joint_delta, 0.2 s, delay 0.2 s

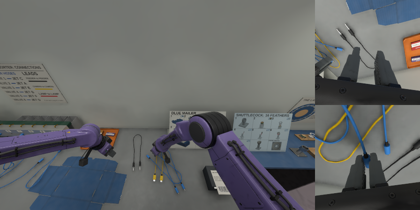R joints 111 -18 17 86 -21 -6 2, 523 17 63, 27 25 -93, -69 72 0, 13. L joints 142 62 25 128 -69 -62 36, 432 259 224, 17 -11 -98, 55 84 0, 29. Torso joints 838. Base. Head 0 38. Camera 137 1 786, 79 0 -62, 0 -100 0

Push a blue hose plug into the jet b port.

R577526524579506484501487 L433505542457526525266500 B500500500 E500500
